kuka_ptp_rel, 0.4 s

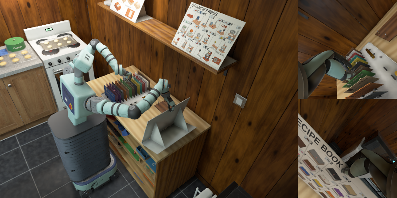R joints 89 92 -64 87 122 -136 146, 495 -528 295, -1 9 -100, 7 -99 -9, 0, tips 13 34 104, 17 44 106, 5 44 105. L joints 140 31 -104 105 115 -94 134, 471 -18 264, 7 18 -98, -98 -15 -9, 10, tips 13 -28 105, 18 -51 105, 3 -50 105. Torso joints 214. Base. Camera -357 -1337 1391, 48 59 -65, 79 -61 3

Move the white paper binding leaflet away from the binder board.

R: PTP_REL {A1 -4.39, A2 0.01, A3 1.97, A4 -5.17, A5 -4.11, A6 7.32, A7 -8.88}
L: PTP_REL {A1 -0.07, A2 -0.04, A3 0.00, A4 -0.11, A5 -0.02, A6 0.01, A7 -0.08}
L: GRIP(10.2)
